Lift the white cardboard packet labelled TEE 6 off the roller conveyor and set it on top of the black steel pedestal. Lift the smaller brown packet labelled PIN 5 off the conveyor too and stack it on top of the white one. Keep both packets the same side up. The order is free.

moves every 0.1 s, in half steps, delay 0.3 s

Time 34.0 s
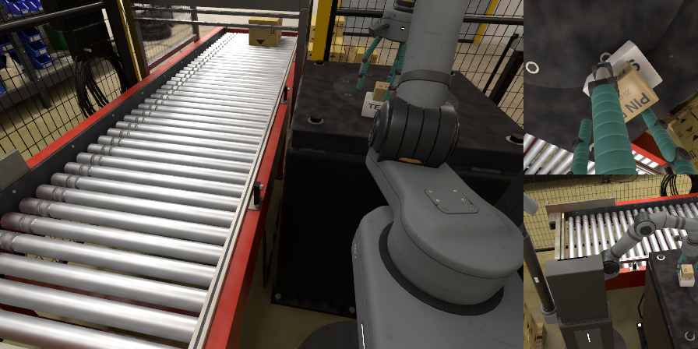C539 R584576444493600502594507466088e571498387

R497428489
R494428478
R492436465
R492450463
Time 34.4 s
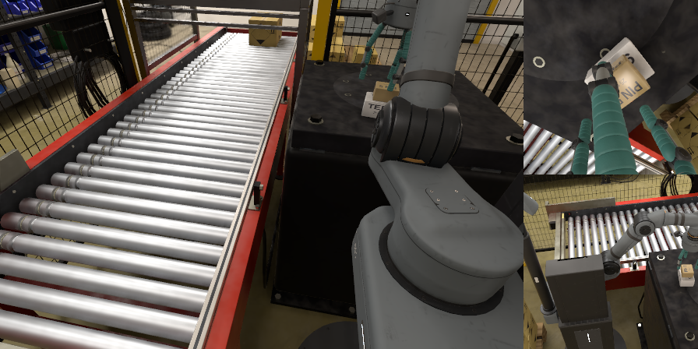C539 R584567443493600502594507466088e572497386

R495462469
R498478483
hold
hold
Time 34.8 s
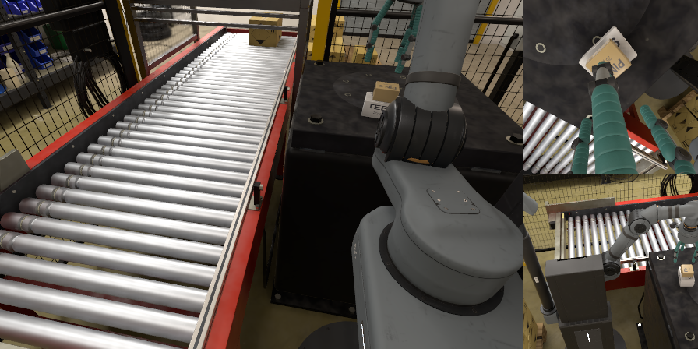C539 R583554437494600503594507466088e571493380

R498502499
hold
hold
hold
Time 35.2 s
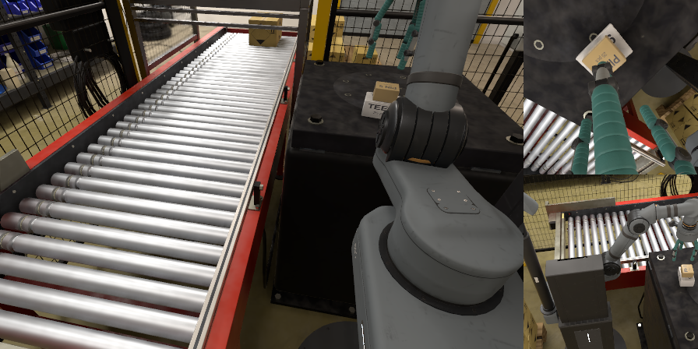C539 R583552435493600502594507466088e571492379

hold
hold
hold
hold
